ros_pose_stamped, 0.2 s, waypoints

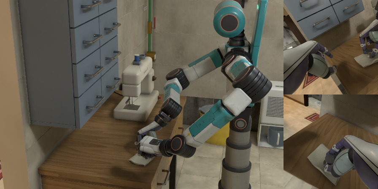R 400 292 42, -3 34 -94, 100 3 -2, 22, tips 14 26 122, 24 62 123, 6 64 122, -8 28 64, -17 31 57. L 360 472 123, 40 -34 -85, -85 20 -48, 2, tips 17 -38 122, 21 -80 123, 5 -29 85, -8 -26 73, -17 -29 64. Camera 34 1845 905, 22 -91 -35, -97 -24 0
right_pose: {position: {x: 0.4000, y: 0.2923, z: 0.0422}, orientation: {x: -0.686, y: -0.706, z: -0.113, w: 0.134}}
right_gripper: {position: 0.0219}
right_thumb: {thumb_x: 0.0139, thumb_y: 0.0264, thumb_z: 0.1222}
right_index: {index_x: 0.0235, index_y: 0.0623, index_z: 0.1228}
right_middle: {middle_x: 0.0058, middle_y: 0.0641, middle_z: 0.1225}
right_ring: {ring_x: -0.0080, ring_y: 0.0284, ring_z: 0.0643}
right_little: {little_x: -0.0171, little_y: 0.0312, little_z: 0.0565}
left_pose: {position: {x: 0.3596, y: 0.4717, z: 0.1233}, orientation: {x: -0.574, y: 0.772, z: -0.267, w: 0.059}}
left_gripper: {position: 0.0019}
left_thumb: {thumb_x: 0.0171, thumb_y: -0.0376, thumb_z: 0.1221}
left_index: {index_x: 0.0211, index_y: -0.0800, index_z: 0.1232}
left_middle: {middle_x: 0.0053, middle_y: -0.0291, middle_z: 0.0854}
left_ring: {ring_x: -0.0084, ring_y: -0.0259, ring_z: 0.0725}
left_little: {little_x: -0.0170, little_y: -0.0288, little_z: 0.0637}

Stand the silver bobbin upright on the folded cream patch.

right_pose: {position: {x: 0.4001, y: 0.2922, z: 0.0422}, orientation: {x: -0.686, y: -0.706, z: -0.113, w: 0.134}}
right_gripper: {position: 0.0231}
right_thumb: {thumb_x: 0.0135, thumb_y: 0.0262, thumb_z: 0.1222}
right_index: {index_x: 0.0236, index_y: 0.0631, index_z: 0.1228}
right_middle: {middle_x: 0.0058, middle_y: 0.0650, middle_z: 0.1226}
right_ring: {ring_x: -0.0090, ring_y: 0.0284, ring_z: 0.0643}
right_little: {little_x: -0.0161, little_y: 0.0312, little_z: 0.0564}
left_pose: {position: {x: 0.3596, y: 0.4717, z: 0.1232}, orientation: {x: -0.574, y: 0.772, z: -0.267, w: 0.059}}
left_gripper: {position: 0.0021}
left_thumb: {thumb_x: 0.0146, thumb_y: -0.0376, thumb_z: 0.1219}
left_index: {index_x: 0.0214, index_y: -0.0804, index_z: 0.1232}
left_middle: {middle_x: 0.0056, middle_y: -0.0289, middle_z: 0.0852}
left_ring: {ring_x: -0.0086, ring_y: -0.0259, ring_z: 0.0722}
left_little: {little_x: -0.0164, little_y: -0.0289, little_z: 0.0639}
